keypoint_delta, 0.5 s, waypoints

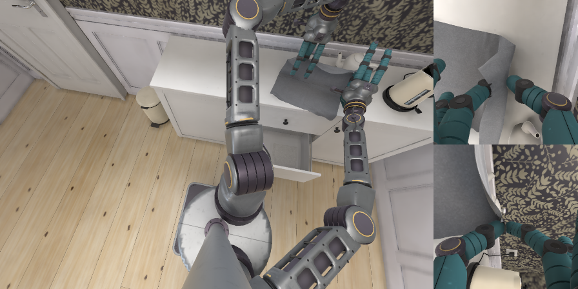R 743 713 688, 40 7 91, 2 -100 6, 0, tips 0 -17 230, 37 142 224, 0 10 231, -37 124 232. L 479 720 825, 2 99 13, 24 -13 96, 0, tips 0 16 234, 37 -125 232, 0 -10 236, -37 -124 232. Camera 1735, 0 93 37, 100 0 0

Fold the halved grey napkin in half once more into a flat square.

R485505454486499505486498505t500507497i500500500m500491496r500500500 L486507477502499504501499504t500483493i500500500m500524489r500500500
